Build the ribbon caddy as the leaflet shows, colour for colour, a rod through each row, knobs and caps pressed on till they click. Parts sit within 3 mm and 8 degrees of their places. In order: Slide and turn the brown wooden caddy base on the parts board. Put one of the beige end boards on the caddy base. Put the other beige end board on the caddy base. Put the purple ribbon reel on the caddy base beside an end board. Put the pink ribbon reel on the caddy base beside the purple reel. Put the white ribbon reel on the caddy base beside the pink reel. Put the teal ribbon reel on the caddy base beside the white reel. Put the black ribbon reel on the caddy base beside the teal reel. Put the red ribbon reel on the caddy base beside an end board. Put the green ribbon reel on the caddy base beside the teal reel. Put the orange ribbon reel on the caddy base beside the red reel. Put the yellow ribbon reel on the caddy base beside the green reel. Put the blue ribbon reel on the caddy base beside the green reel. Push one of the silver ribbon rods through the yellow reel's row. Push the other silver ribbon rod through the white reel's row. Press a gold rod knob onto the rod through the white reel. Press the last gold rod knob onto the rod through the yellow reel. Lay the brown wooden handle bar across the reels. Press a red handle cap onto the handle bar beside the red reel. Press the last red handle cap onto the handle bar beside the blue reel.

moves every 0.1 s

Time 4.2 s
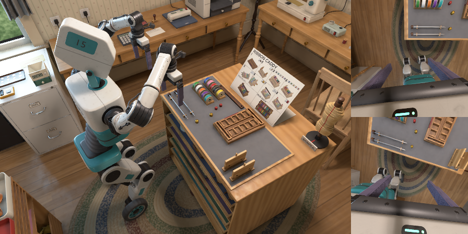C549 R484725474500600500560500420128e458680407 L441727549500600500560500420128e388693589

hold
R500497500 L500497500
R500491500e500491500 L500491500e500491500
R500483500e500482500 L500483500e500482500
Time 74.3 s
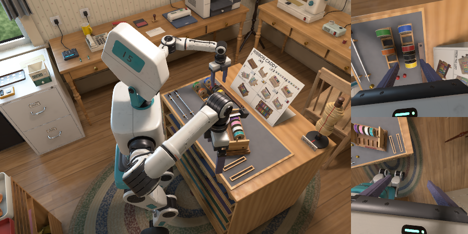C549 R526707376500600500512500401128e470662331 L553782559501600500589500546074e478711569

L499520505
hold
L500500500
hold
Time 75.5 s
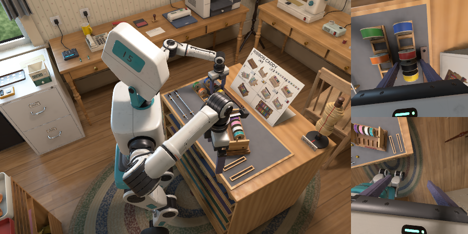C549 R527707376500600500512500401128e470662331 L552801562500600501588499547074e479718569

L500500500499500500470
hold
L500500500500500500500
hold
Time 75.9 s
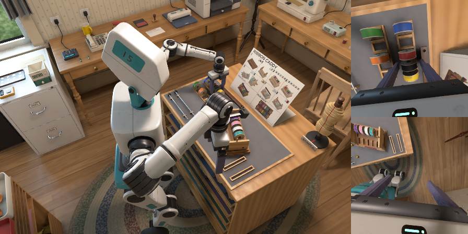C549 R527707376500600500512500401128e470662331 L552801562500600500588500547071e479718569

hold
hold
hold
hold
L500481500
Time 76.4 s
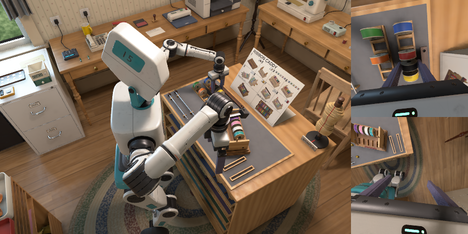C549 R527707376500600500512500401128e470662331 L552801562500600500588500547055e479718569

L500461499
L501446499e496480500
L502441496e500478497
L503444483500502501500e506479493
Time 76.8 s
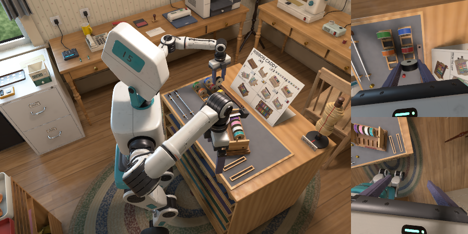C549 R527707376500600500512500401128e470662331 L553777560501600500588499547055e477710569

L504453467500504501500
L506470451500506501500
L508486441500506500500
L510495437500507500500e524491480
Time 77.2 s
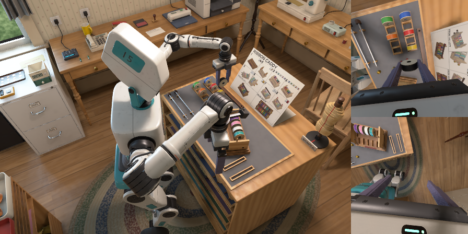C549 R527707376500600500512499401128e470662332 L557765538501600500592499539054e484704564

L510496437500507500500e526490476
L510497438500507500500e526491473
L509498437499507500500
L508497437499507500500
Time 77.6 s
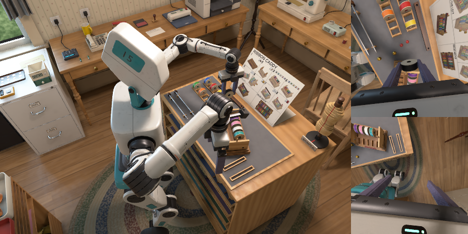C549 R527707376500600499512499401128e470662331 L561764514500600501595500530054e497700552

L508497437499507500500
L509498438500507500500
L511499439500506499500e522495456
L511499439499506499500e520496453
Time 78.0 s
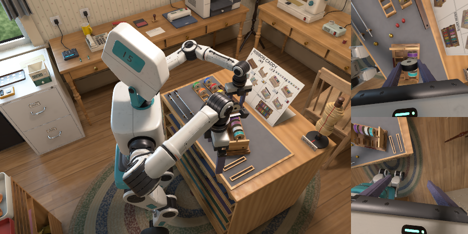C549 R527707376500600499512499401128e470662332 L567763484500600501598500519054e509699534

L510500439499507499500e518500450
L510506439499507499500e515505449
L510515443500506499500e512510448
L508532456500505499500e509518460
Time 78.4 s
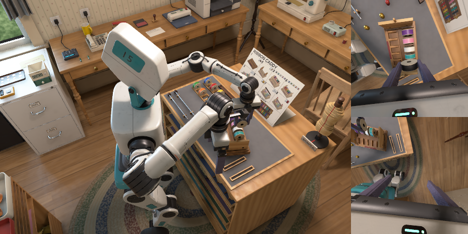C549 R527707376500600499512499401128e470662332 L572768458500600500600500509054e516701511

L505548472500504499500e507525476
L504550487e505527490
L503543497e503523499
L501526501e502512501
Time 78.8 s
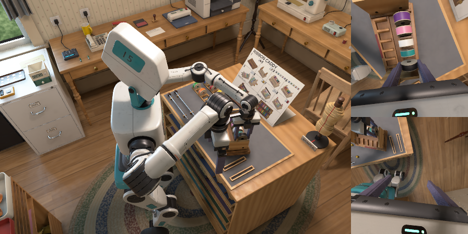C549 R527707376500600500512500401128e470662331 L573788453500600501600500507054e519712504

hold
hold
hold
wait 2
L500506499
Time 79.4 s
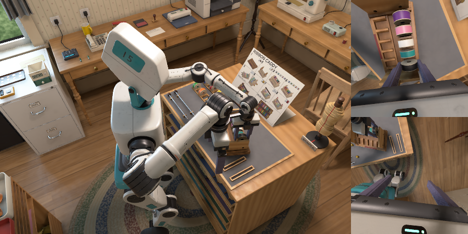C549 R527707376500600500512500401128e470662331 L573788453501600500600499507054e519713504

L500512498499500501500
L500516498
L500515499500500500515
L500509499500500499513
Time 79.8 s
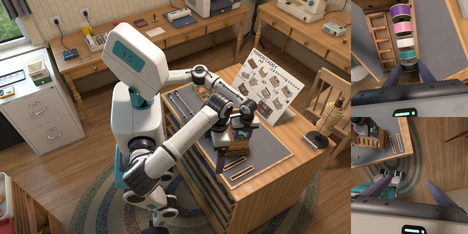C549 R527707376500600500512500401128e470662331 L573794453500600500600500507054e519716504

L499503499500500500500
hold
L500499500
hold
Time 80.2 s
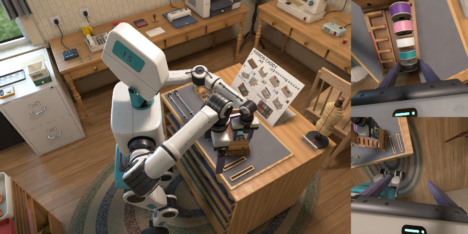C549 R527707376500600500512500401128e470662331 L573795452500600500600500507067e519717503

hold
hold
L500482502
L499463507500499500507
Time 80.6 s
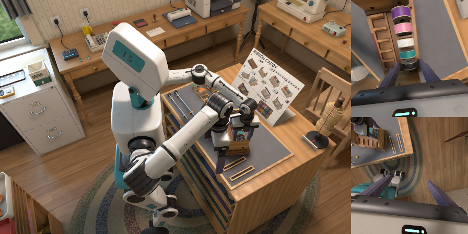C549 R527707376500600500512500401128e470662331 L573792453500600500600500507067e519715504

L496455520500498500500e496473522
L492460534500496500500e494474535
L491474549500495500500e490481548
L490489558500494501500
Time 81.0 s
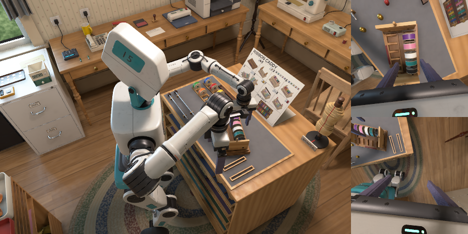C549 R527707376500600500512500401128e470662331 L569775470501600500599499513074e516705519

L489497562500494501500
L488499563500494501500
L488500563500494501500e477498547
L488501564501493501500
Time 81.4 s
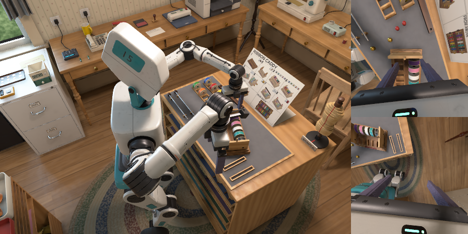C549 R527707376500600500512500401128e470662331 L563774497501600499597500523074e506704542

L488501564501493501500
L487502562500494501500
L489501561500494500500e471503532
L490501560501494500500e472502527
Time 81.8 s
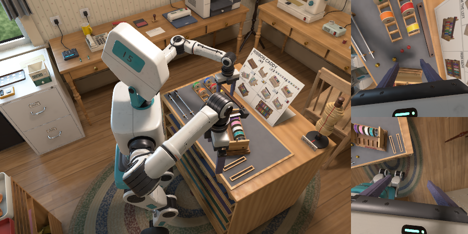C549 R527707376500600500512500401128e470662331 L557775524501600499595500532074e492706558

L489499561501494501500e472503524
L489499562500494501500e472505522
L489500563500493500500e474505519
L490502562501493500500
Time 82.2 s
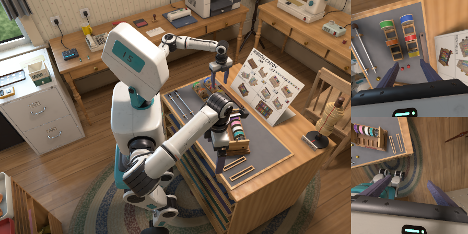C549 R527707376500600500512500401128e470662331 L551775551500600499591500541074e480708568

L490511557501494500500
L491522550501495500500
L494532533
L497534515
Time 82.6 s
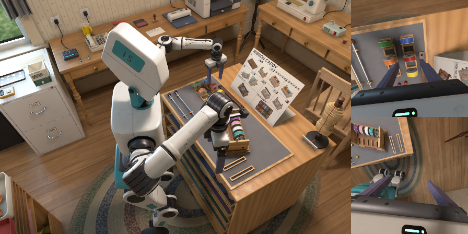C549 R526707376500600500512500401128e470662331 L547786569500600499588500547074e473713572

L499522505500499500500
L500507501
hold
hold
hold
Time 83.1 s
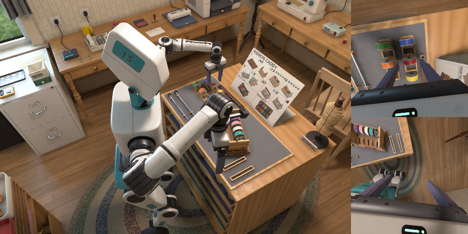C549 R527707376500600500512500401128e470662331 L547789570500600499588500547074e473714572

hold
L500511499501500500500
L500523499e503504499
L500527499e505503498
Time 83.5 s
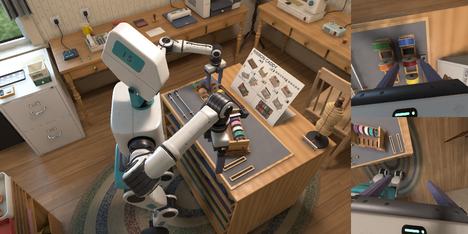C549 R527707376500600500512500401128e470662331 L547796570500600500588500547074e473715572

L500524499e503505499
L500514500
hold
L500500500
L500500500500500500470
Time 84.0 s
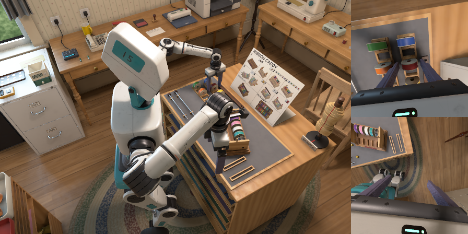C549 R527707376500600500512500401128e470662331 L547801570500600500588500547074e474717572

hold
hold
hold
hold
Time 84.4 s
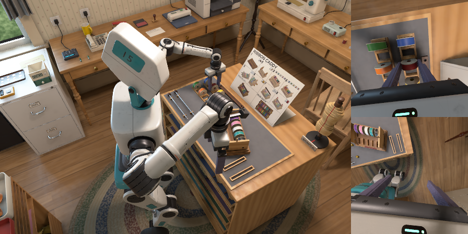C549 R527707376500600500512500401128e470662331 L547801570500600500588500547055e474717572

L499500500
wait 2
L500481498
L500462494500501500500
L501452482500503500500
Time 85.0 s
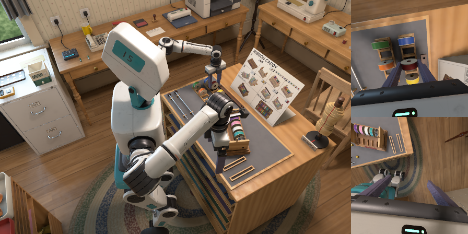C549 R527707376500600500512500401128e470662331 L547795569500600500588500547055e473715572

L501453469500505501500
L501463455500507501500e510484493
L500475445500508501500e513486491
L500482439500509501500e517487488
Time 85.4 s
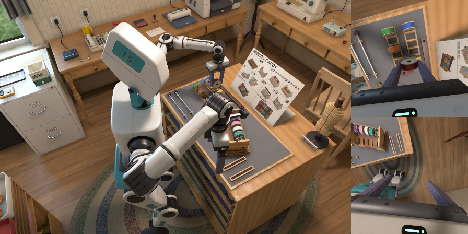C549 R527707376500600500512500401128e470662332 L548776550500600501592500538055e476708570

L501485438500509500500
L501487438499509500500
L501488439499509500500
L500488439499509501500
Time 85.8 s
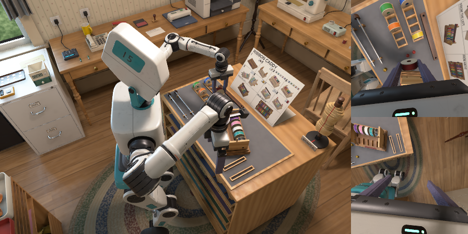C549 R527707376500600500512499401128e470662332 L550771527500600501596500527055e486704563

L499487438499509500500e526487473
L499492439500509500500e525488471
L499502443500508500500e525494470
L499524453499507500500e522505475
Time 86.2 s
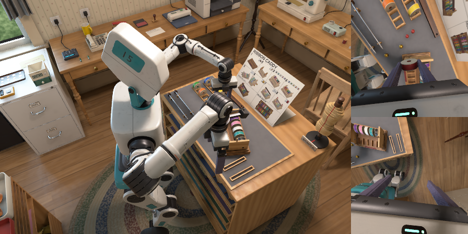C549 R526707376500600499512499401128e470662332 L550767497500600502599500512055e499700550

L500543466499505500500
L499549482
L500542494
L500524499
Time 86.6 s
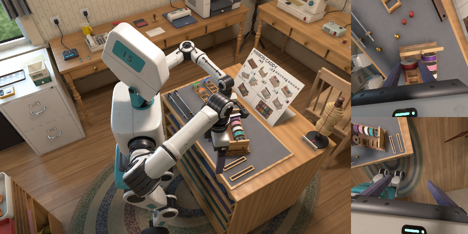C549 R527707376500600500512500401128e470662331 L550784487499600501600501507055e505707545

L500507500
hold
L500500501
hold
hold
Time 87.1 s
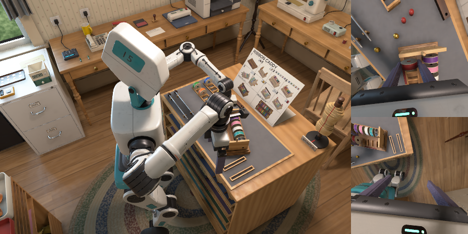C549 R527707376500600500512500401128e470662331 L550788487500600501600500507055e505708545

L501506501
L502512501
L502515501499500500500
L501514501499500500514
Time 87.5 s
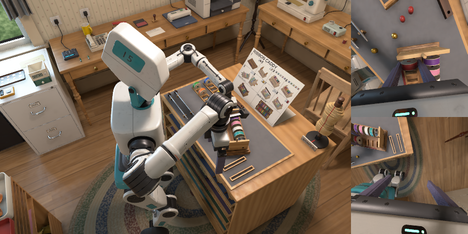C549 R527707376500600500512500401128e470662331 L551792488500600500600500507055e505711545

L500509501500500499512
hold
L500500500500500500500
hold
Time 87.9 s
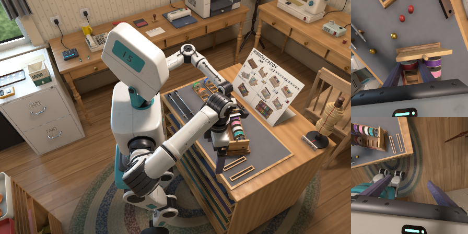C549 R527707376500600500512500401128e470662331 L551794488500600500600500507055e505712545

hold
hold
hold
L500484501
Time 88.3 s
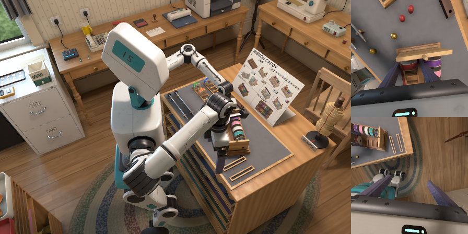C549 R527707376500600500512500401128e470662331 L551794488500600500600500507067e505712545

L500466501e495482503
L500453501e495475500
L499448503500500500507
L497455515500498500500
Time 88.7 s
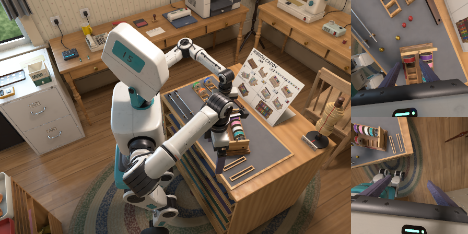C549 R527707376500600500512500401128e470662331 L551773489501600500600499508067e503703546

L493470529500495501500
L490492542500493501500
L488510549500492500500
L486518552501492500500e469510533
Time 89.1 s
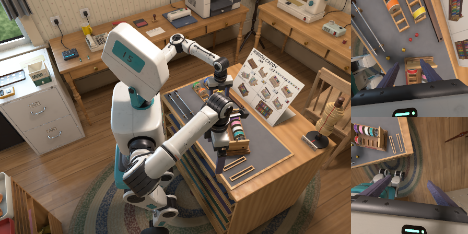C549 R527707376500600500512500401128e470662331 L545771508501600500598499519074e492703558

L485518553501491501500e467509530
L485516552500491501500
L485516552500492500500
L485517553501492500500
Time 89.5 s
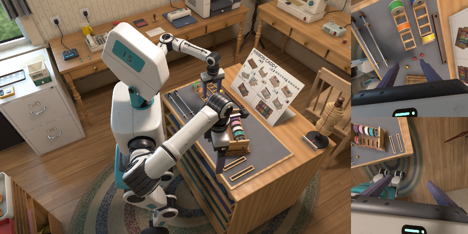C549 R527707376500600500512500401128e470662331 L538779531501600500595499531074e476708570

L485518553501491500500
L486517552500491500500
L486516550500492501500
L488515544501493501500
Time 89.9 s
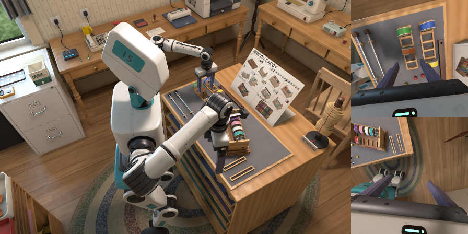C549 R527707376500600500512500401128e470662331 L532785551500600499591500542074e461714576

L490513534501494500500
L495507519
hold
hold
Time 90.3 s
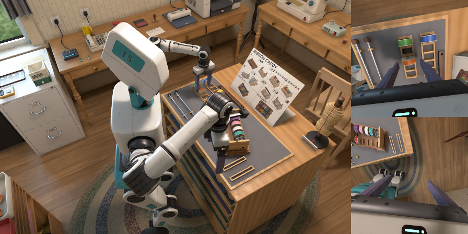C549 R527707376500600500512500401128e470662331 L529789560500600500589500546074e456716577

hold
hold
hold
L499512499500499500500
L497524499e499502500
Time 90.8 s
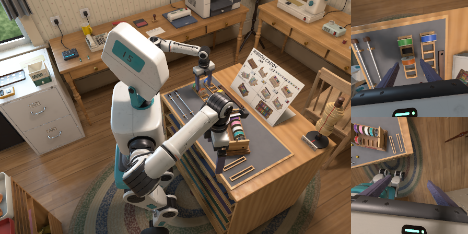C549 R527707376500600500512500401128e470662331 L529789560501600500588499547074e456717577

L497528499e500502500
L499524498e501503500
L499515499e501503500
Le500501500
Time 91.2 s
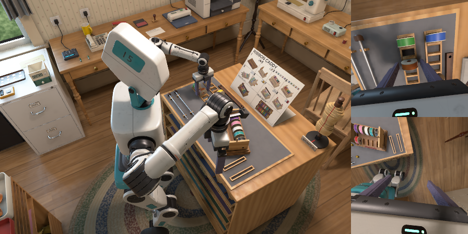C549 R527707376500600500512500401128e470662331 L528801559500600500588500547074e457718577

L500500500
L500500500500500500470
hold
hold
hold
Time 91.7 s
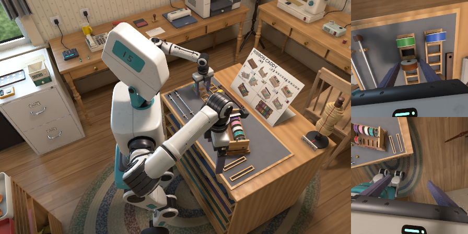C549 R527707376500600500512500401128e470662331 L528801559500600500588500547060e456718577

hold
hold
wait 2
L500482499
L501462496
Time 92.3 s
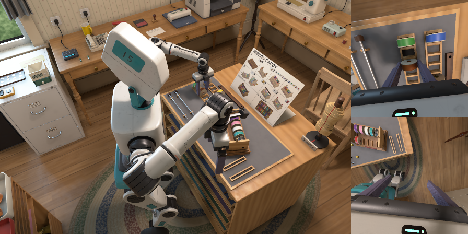C549 R527707376500600500512500401128e470662331 L528798559500600500588500547055e456717577

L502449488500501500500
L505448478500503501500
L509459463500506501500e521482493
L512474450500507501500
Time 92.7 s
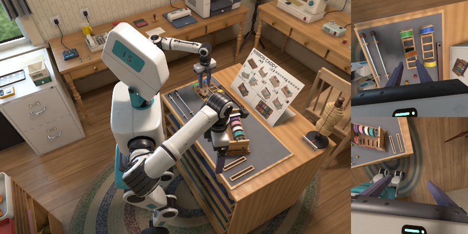C549 R526707376500600500512499401128e470662331 L530777549501600500590499543044e460712576

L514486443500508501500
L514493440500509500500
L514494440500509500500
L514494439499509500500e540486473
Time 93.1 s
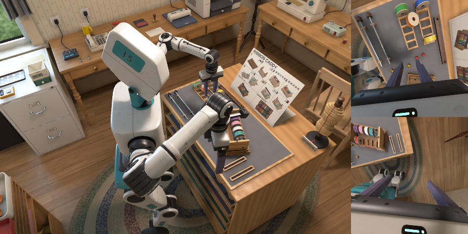C549 R527707376500600499512499401128e470662332 L537772524500600501595500531044e478706568

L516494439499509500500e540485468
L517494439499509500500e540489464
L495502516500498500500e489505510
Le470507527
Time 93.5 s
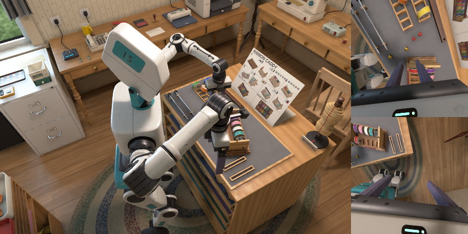C549 R527708375500600500512500401128e469662331 L542771509499600502597500524044e488703561

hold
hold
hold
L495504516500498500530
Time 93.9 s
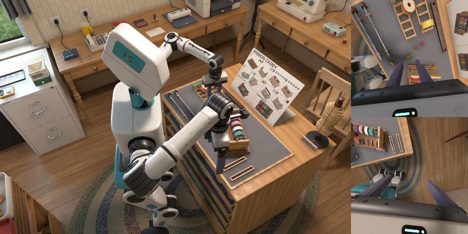C549 R527708376500600500512500401128e470663331 L540772514500600501597500526044e484703564

L490509533500496500500
L487512543500495500500
L485512548500495500500
L484513551500495500500
